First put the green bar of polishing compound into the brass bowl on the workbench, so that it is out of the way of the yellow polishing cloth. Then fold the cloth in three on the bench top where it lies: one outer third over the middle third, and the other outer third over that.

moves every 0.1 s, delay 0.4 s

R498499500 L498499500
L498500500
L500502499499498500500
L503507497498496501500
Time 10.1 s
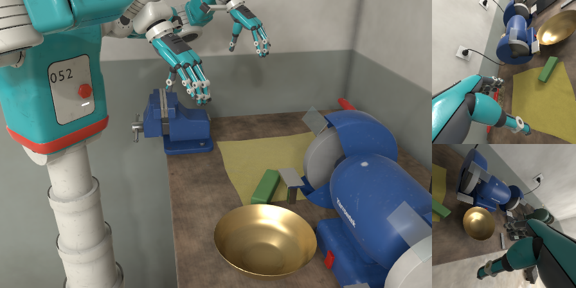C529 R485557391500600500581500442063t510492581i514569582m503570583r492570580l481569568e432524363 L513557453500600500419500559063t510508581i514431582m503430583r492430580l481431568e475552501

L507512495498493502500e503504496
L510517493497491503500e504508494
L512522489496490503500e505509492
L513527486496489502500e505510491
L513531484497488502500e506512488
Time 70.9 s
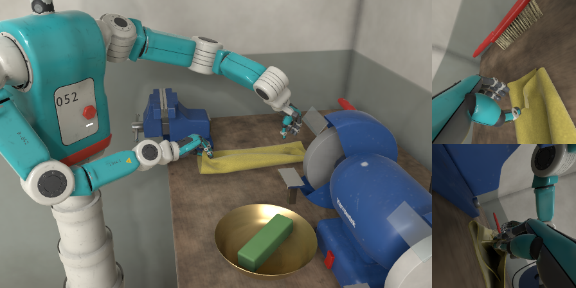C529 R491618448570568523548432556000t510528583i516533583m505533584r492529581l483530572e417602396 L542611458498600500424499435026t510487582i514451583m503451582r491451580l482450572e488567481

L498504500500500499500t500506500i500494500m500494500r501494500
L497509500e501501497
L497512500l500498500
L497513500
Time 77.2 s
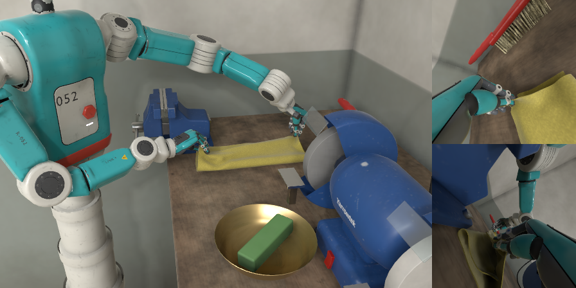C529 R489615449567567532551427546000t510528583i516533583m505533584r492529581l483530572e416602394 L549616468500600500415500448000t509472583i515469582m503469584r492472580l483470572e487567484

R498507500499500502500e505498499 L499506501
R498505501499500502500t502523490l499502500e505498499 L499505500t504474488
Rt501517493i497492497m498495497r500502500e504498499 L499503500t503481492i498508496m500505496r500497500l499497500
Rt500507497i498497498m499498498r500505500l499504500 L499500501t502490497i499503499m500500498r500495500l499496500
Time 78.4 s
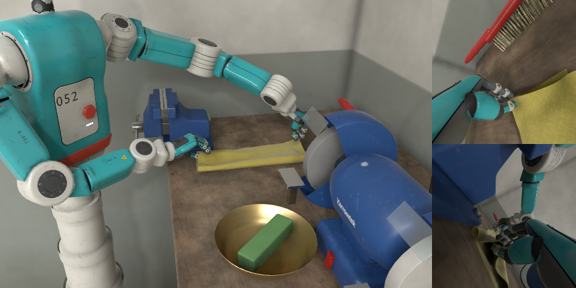C529 R487619450565569531553429547013t510520582i514543583m503543582r492541581l481542572e417602393 L551619470500600500415500448010t510480582i514461583m503458583r492460580l482458572e487569482

R479488488495496498500i500502500r500502500 L494471498500508500500t500503500m500497500
R480481483494494499500 L491467495500510500500
R484473478492492500500 L487467491500512500500
R487468475491491501500e523464453 L483468489500514500500
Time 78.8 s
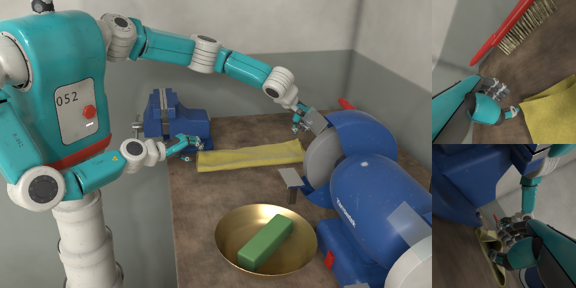C529 R481618448565569531552430549023t510514582i514548583m503548582r492548580l482549572e413603389 L552612471500600500413500451023t510485582i514453583m503453583r492453580l482452572e487566484

R491467473490491501500e523456456 L482472488500515500500
R495469474491492501500e519454463 L482477488500514500500
R498476479493494501500 L484483490500511500500
R499484485495495501500 L488489493500508500500
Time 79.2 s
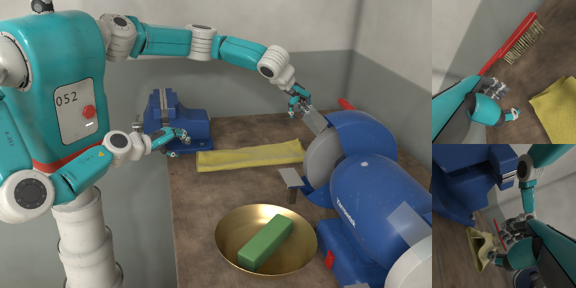C529 R474608439563572530545435561026t510513582i514549583m503549583r492549580l482550572e418594371 L547599468500600500406500466026t510487582i514451583m503451583r492451580l482450572e484560491

R499491493 L493495496500505500500
hold
R499499500 L498499500
hold
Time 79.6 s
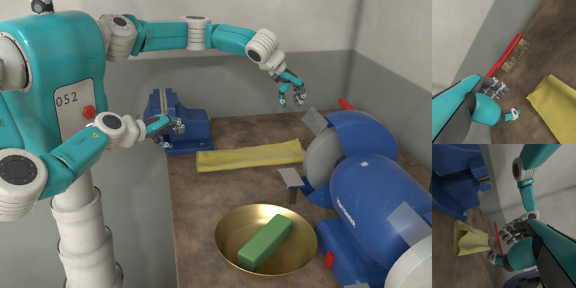C529 R473598431558576528540443572026t510513582i514549583m503549583r492549580l482550572e423578359 L542592463500600500402500482026t510487582i514451583m503451583r492451580l482450572e482556495

hold
hold
hold
hold
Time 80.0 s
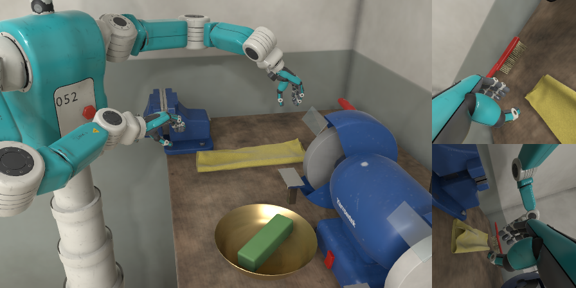C529 R474597430558577528540444573026t510513582i514549583m503549583r492549580l482550572e423576359 L541592463500600500401500484026t510487582i514451583m503451583r492451580l482450572e481556496

hold
hold
hold
hold
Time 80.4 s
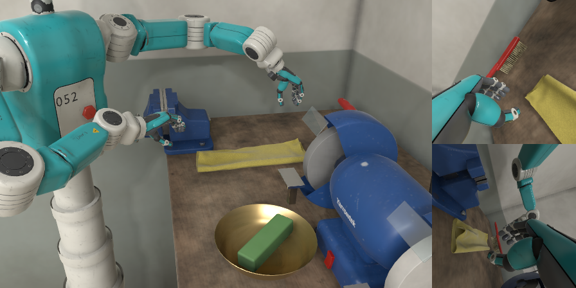C529 R474597430558576528540444572026t510513582i514549583m503549583r492549580l482550572e423577359 L541592463500600500401500484026t510487582i514451583m503451583r492451580l482450572e481556496

hold
hold
hold
hold
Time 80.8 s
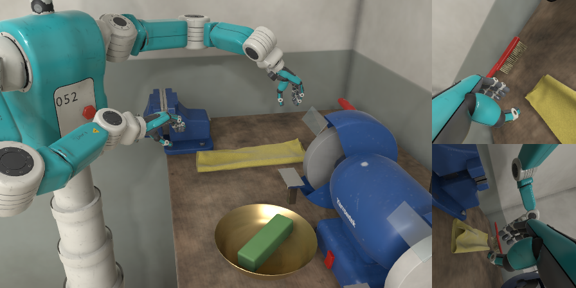C529 R474597430558576528540444572026t510513582i514549583m503549583r492549580l482550572e423577359 L541592463500600500401500484026t510487582i514451583m503451583r492451580l482450572e482556496

done
